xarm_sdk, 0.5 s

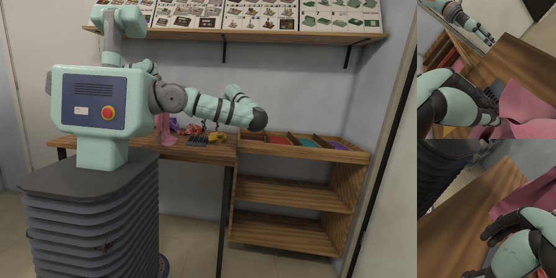R 363 -338 933, 0 -1 -100, 0 100 -1, 44, tips 13 11 105, 18 67 105, 3 68 105. L 439 -55 1032, 0 7 -100, 3 100 7, 0, tips 12 -36 106, 19 -39 105, 4 -40 105. Base. Camera -650 -471 1158, 95 13 -27, 15 -99 6
right.set_servo_cartesian([362.9, -338.2, 933.4, -179.6, 0.1, 180.0])
right.set_gripper_position(466)
right.move_thumb(12.7, 10.9, 104.6)
right.move_index(17.9, 67.2, 105.5)
right.move_middle(3.4, 68.1, 105.4)
left.set_servo_cartesian([439.4, -54.9, 1032.2, 176.3, -0.1, 178.4])
left.set_gripper_position(0)
left.move_thumb(11.8, -35.6, 105.5)
left.move_index(18.7, -39.4, 104.6)
left.move_middle(4.4, -40.1, 105.3)
base.move(0.0, 0.0, 0.0)

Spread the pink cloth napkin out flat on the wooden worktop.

right.set_servo_cartesian([362.9, -338.3, 933.4, -179.6, 0.1, 180.0])
right.set_gripper_position(463)
right.move_thumb(12.8, 10.9, 103.8)
right.move_index(17.9, 66.8, 105.5)
right.move_middle(3.3, 67.9, 105.4)
left.set_servo_cartesian([433.1, -76.5, 1081.4, 179.8, 0.0, 179.8])
left.move_thumb(14.9, -57.1, 97.2)
left.move_index(16.0, -26.9, 98.4)
left.move_middle(4.4, -34.1, 102.4)
base.move(0.1, 0.0, 0.0)
